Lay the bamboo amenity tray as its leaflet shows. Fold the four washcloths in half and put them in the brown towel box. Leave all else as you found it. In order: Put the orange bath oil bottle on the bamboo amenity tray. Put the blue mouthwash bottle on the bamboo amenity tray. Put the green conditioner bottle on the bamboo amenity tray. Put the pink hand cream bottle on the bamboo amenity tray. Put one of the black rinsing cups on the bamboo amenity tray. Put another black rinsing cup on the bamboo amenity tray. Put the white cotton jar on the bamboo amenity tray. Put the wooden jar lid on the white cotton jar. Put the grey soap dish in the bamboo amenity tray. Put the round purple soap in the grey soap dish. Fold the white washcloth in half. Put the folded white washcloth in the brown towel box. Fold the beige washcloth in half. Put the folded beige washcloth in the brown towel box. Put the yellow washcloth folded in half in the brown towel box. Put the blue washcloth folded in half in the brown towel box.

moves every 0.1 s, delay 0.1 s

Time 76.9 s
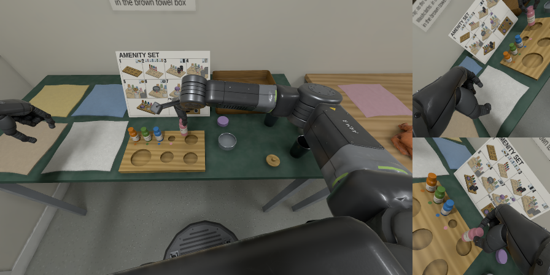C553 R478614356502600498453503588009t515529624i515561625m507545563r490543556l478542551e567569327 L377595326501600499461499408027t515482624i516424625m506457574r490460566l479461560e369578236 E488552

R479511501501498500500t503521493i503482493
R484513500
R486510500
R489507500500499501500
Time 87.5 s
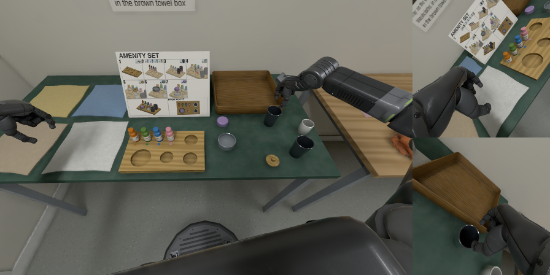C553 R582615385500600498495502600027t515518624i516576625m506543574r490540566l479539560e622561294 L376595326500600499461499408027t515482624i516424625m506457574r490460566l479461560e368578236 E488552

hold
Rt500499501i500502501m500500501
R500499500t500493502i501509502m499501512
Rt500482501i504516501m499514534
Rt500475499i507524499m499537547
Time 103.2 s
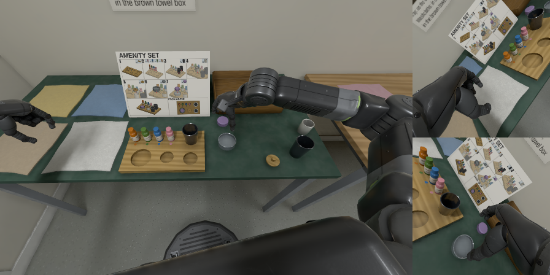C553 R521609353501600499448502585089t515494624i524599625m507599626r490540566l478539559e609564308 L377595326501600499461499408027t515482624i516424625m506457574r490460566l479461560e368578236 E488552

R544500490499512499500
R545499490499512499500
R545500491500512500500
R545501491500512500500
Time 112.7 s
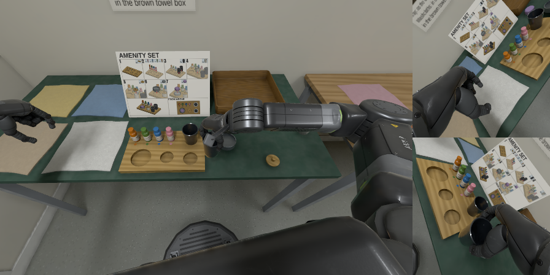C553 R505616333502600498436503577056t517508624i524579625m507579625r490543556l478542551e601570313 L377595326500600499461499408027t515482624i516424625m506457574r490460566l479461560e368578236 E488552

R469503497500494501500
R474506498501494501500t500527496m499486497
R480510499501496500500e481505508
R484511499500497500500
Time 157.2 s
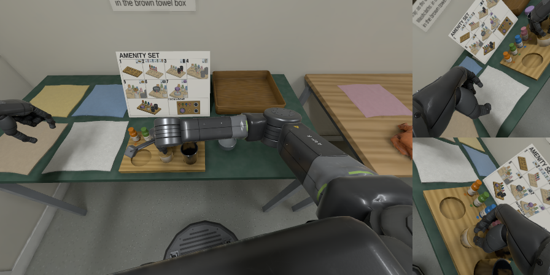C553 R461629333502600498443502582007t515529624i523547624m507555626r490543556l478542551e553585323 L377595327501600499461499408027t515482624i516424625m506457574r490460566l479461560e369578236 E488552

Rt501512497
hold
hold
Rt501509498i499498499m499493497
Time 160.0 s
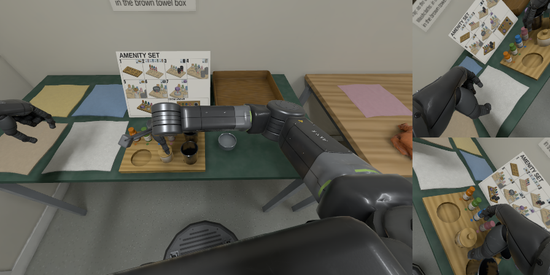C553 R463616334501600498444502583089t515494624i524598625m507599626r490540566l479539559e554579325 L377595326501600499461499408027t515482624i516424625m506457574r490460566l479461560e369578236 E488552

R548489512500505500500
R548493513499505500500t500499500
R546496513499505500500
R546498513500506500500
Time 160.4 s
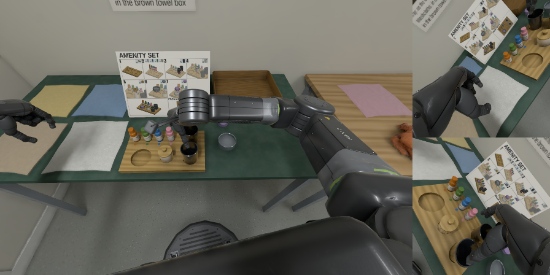C553 R483611339501600498451502587096t515488623i524605624m507606626r490540566l479539559e575576324 L377595326501600499461499408027t515482624i516424625m506457574r490460566l479461560e369578236 E488552

R547500513500507500500
R548503513500507500500e540494485
R547506514500508499500
R545508514500508500500
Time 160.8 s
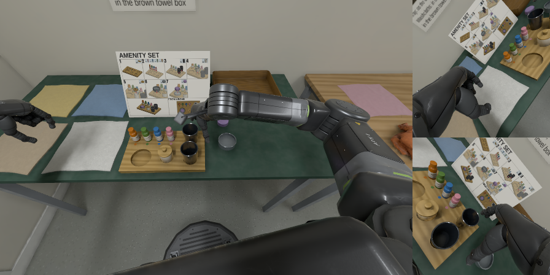C553 R500611344501600498458502591096t515488623i524605624m507606626r490540566l479539559e588575319 L377595326501600499461499408027t515482624i516424625m506457574r490460566l479461560e369578236 E488552

R544509515500508500500
R541510514500507500500
R536512513500507500500
R527519510500506500500
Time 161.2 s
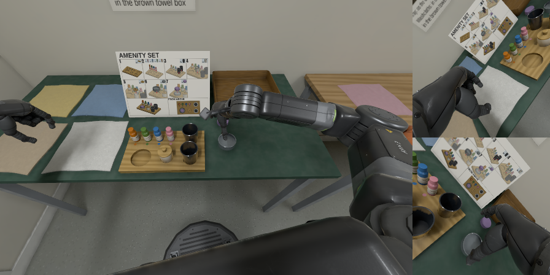C553 R517615350500600498468502595096t515488623i524605624m507606626r490540566l479539559e601574312 L377595326501600499461499408027t515482624i516424625m506457574r490460566l479461560e368578236 E488552

R518523508500504500500
R510524505
R506522503500501500500
R504519501e501504497
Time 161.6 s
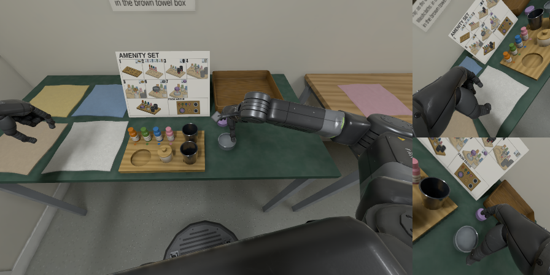C553 R524624354500600497474502596096t515488623i524605624m507606626r490540566l479539559e606576307 L377595326501600499461499408027t515482624i516424625m506457574r490460566l479461560e368578236 E488552

R503514500500501500500
R502507499
hold
R500500499
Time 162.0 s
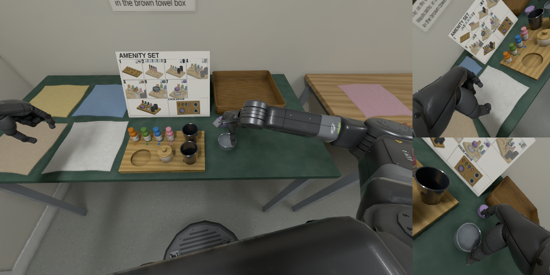C553 R526630354500600497475503597096t515488623i524605624m507606626r490540566l479539559e607578306 L377595326501600499461499408027t515482624i516424625m506457574r490460566l479461560e368578236 E488552

hold
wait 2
R501504500
R501510500
R501516500
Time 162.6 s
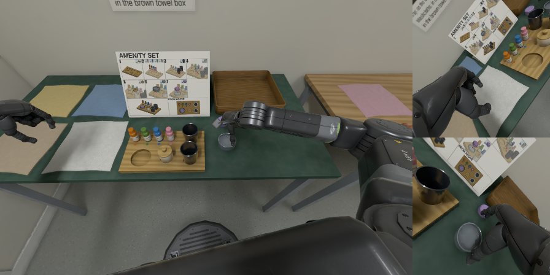C553 R525631354500600497475503597096t515488623i524605624m507606626r490540566l479539559e606578306 L377595326501600499461499408027t515482624i516424625m506457574r490460566l479461560e368578236 E488552

R501517500501500500500
R500516500
R501515500
R501512500
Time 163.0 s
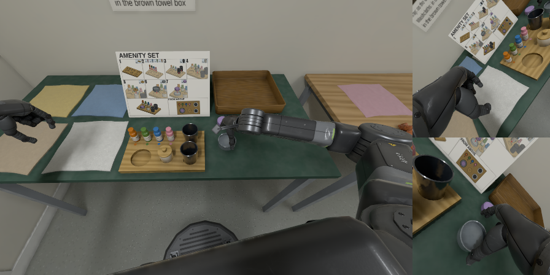C553 R525638354501600498475502597096t515488623i524605624m507606626r490540566l479539559e606581305 L377595326501600499461499408027t515482624i516424625m506457574r490460566l479461560e368578236 E488552

R502511500
R502507500
R501504500
hold
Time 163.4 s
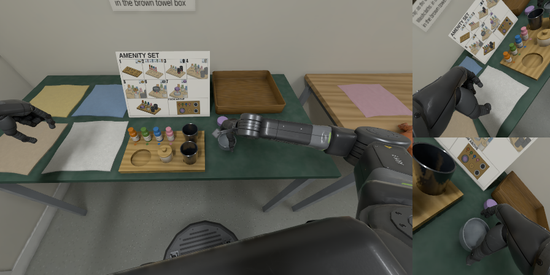C553 R526642354501600498475502597096t515488623i524605624m507606626r490540566l479539559e605583304 L377595326501600499461499408027t515482624i516424625m506457574r490460566l479461560e368578236 E488552

hold
hold
Rt500506502i500495501m499495500
hold
R501500500t500506501i500495500
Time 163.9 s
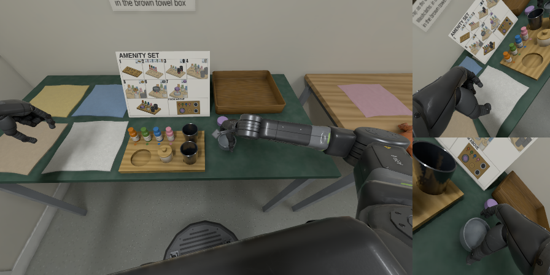C553 R526643354500600498475502597096t515490624i524602625m506604626r490540566l479539559e605583304 L377595326501600499461499408027t515482624i516424625m506457574r490460566l479461560e368578236 E488552

Rt500505500i500495500m500496500
Rt500503500i500495500m500496500
R501499499i500495500m500496500
Rt500497500i500495500m500496500
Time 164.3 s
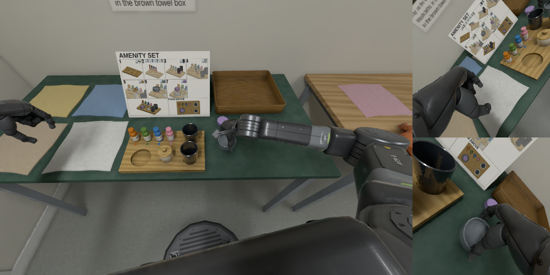C553 R526643354500600498475502597087t515495624i524596625m506599626r490540566l479539559e605583304 L377595326501600499461499408027t515482624i516424625m506457574r490460566l479461560e368578236 E488552

Ri500495500m500496500
Ri500495500m500496500
Ri500495500m500495500
Ri500495500m500495500
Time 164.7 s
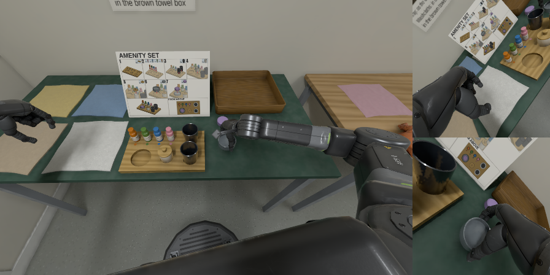C553 R526643354500600498475502597084t515493624i524590625m506594626r490540566l479539559e605583304 L377595326501600499461499408027t515482624i516424625m506457574r490460566l479461560e368578236 E488552

Ri499500500m500495500
Ri500501500m500495500
Rm500495500
Rm500495500
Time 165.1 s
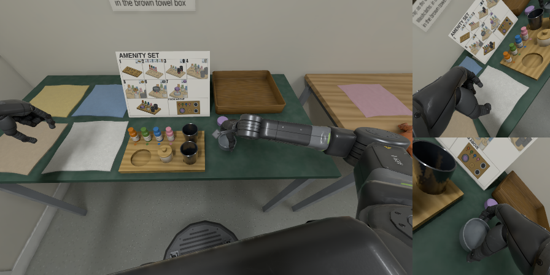C553 R526643354500600498475502597082t515492624i524589625m506588626r490540566l479539559e605583304 L377595326501600499461499408027t515482624i516424625m506457574r490460566l479461560e368578236 E488552

Rt500503501i500499500m500499500
Rt500511502i500495500m500496499r500500499l500500499
Rt500519503i499491500m500493498r500500497l500500497
Rt501525502i499488500m500489498
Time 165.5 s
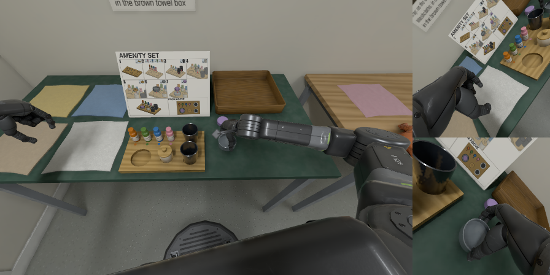C553 R526643354500600498475502597076t515495625i524587625m506586625r490540565l479539559e605583304 L377595326501600499461499408027t515482624i516424625m506457574r490460566l479461560e368578236 E488552

Rr500500497
Ri499489500m500488498r500500497l501501497
Rt500522501m500487498
Rr500500497
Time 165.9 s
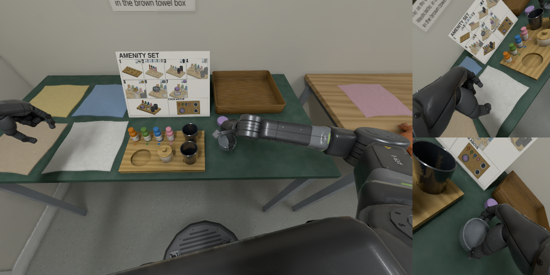C553 R526643354500600498475502597073t515497625i524586626m506585625r490540561l479540554e605583304 L377595326501600499461499408027t515482624i516424625m506457574r490460566l479461560e368578236 E488552

Rr500500497l500500498
hold
hold
R501497500m500488498r499501498l500501498
R501495500
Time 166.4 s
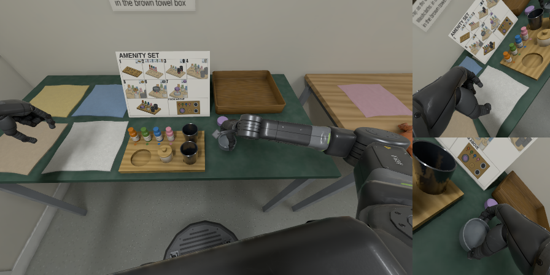C553 R526643354500600498475502597073t515497625i524586626m506585625r491540558l479540553e605583304 L377595326501600499461499408027t515482624i516424625m506457574r490460566l479461560e368578236 E488552

R501493500
R500491499r500502499l500501499
R500489499
R500487500
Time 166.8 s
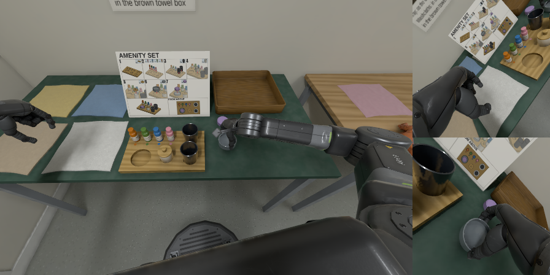C553 R526641354500600498475502597073t515497625i524586626m506585625r490541557l478541551e606583304 L377595326501600499461499408027t515482624i516424625m506457574r490460566l479461560e368578236 E488552

R501487500
R501487500
hold
hold
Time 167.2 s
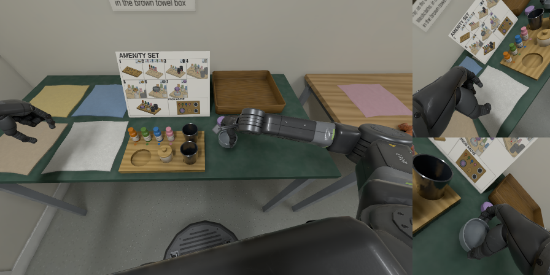C553 R526636354500600498475502597073t515497625i524586626m506585625r490542556l478542551e606581305 L377595326501600499461499408027t515482624i516424625m506457574r490460566l479461560e368578236 E488552

hold
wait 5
R500493499e499495503
R498486499e499492505
R496477498
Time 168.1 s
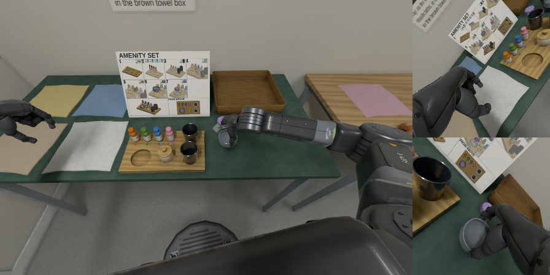C553 R526635354501600498475502597073t515497625i524586626m506585625r490542556l478542551e606580305 L377595326501600499461499408027t515482624i516424625m506457574r490460566l479461560e368578236 E488552

R494473496500499499500
R492468495500498499500
R489465493500497500500t499522501r500501500
R482468490500495500500
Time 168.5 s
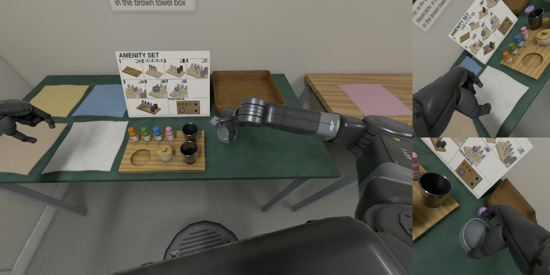C553 R523625353501600498474502596073t515497625i524586626m506585625r490542556l478542551e605577308 L377595326501600499461499408027t515482624i516424625m506457574r490460566l479461560e368578236 E488552

R474473487500494500500
R467481485499493500500
R463488485499492500500e471499519
R461492485500492500500e468500518
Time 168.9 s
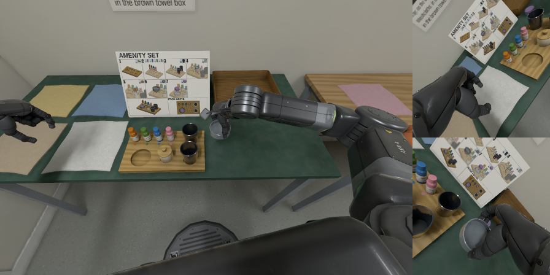C553 R513614349501600498466502594073t514497625i524586626m506585625r490543556l478542551e598575313 L377595326501600499461499408027t515482624i516424625m506457574r490460566l479461560e368578236 E488552

R460494486500492500500e467501517
R461494487500492500500e466502515
R460494489500491500500e465501514
R459495489500491500500e464501513
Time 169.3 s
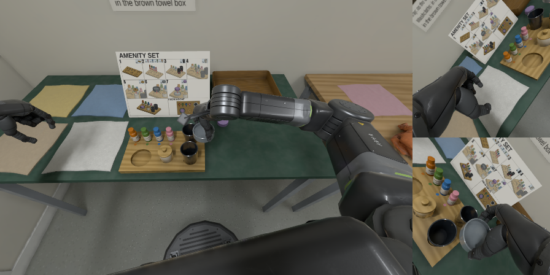C553 R497612344502600498456503590073t514497625i524586626m506585625r490543556l478542551e586575320 L377595326501600499461499408027t515482624i516424625m506457574r490460566l479461560e369578236 E488552

R459497489500492501500e463501511
R459499489500493501500
R459499491500492501500t501522502m500488499
R459500491500492500500
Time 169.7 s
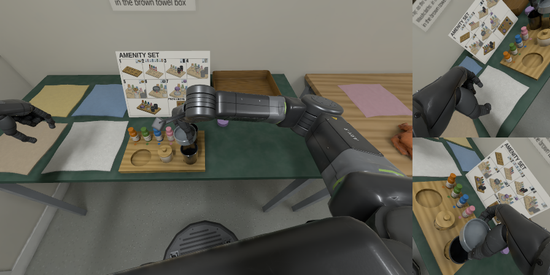C553 R478611339502600498445503583073t514497625i524586626m506585625r490543556l478542551e567576325 L377595326501600499461499408027t515482624i516424625m506457574r490460566l479461560e369578236 E488552

R459500491501492500500
R459500491501493501500
R459500491500493501500
R459500491500493501500e463496499
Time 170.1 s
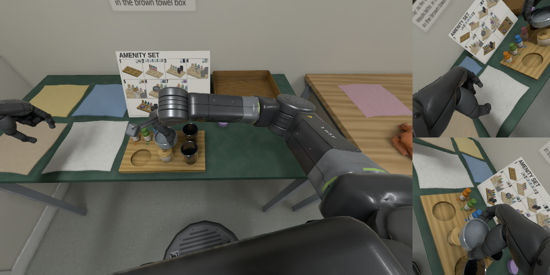C553 R463612337503600498437503577073t514497625i524586626m506585626r490543556l478542551e555576326 L377595326501600499461499408027t515482624i516424625m506457574r490460566l479461560e369578236 E488552

R460500492500493500500
R461501494500493500500
R462503495500494501500
R468512496501495501500
